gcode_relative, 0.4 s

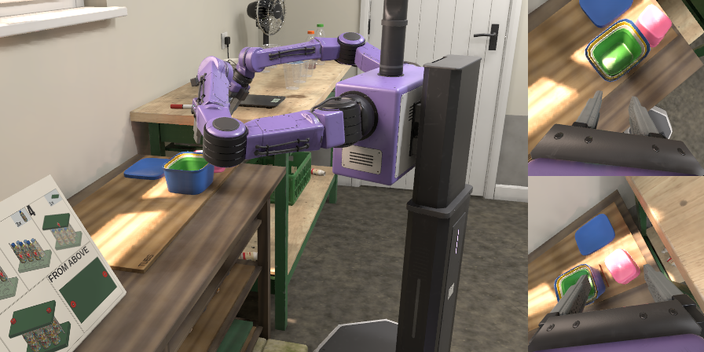R 654 -33 949, 48 25 -84, 8 -97 -23, 94. L 503 220 951, 34 -18 -92, -49 -87 -1, 48. Base. Camera -513 1414 1411, 53 -77 -35, -83 -56 -1

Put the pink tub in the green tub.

T1 G91 G1 X24.1 Y23.7 Z-87.4 A-10.2 B-5.9 C19.0 S94.0
T2 G91 G1 X-44.3 Y19.4 Z24.5 A-1.3 B-1.7 C12.1 S47.9
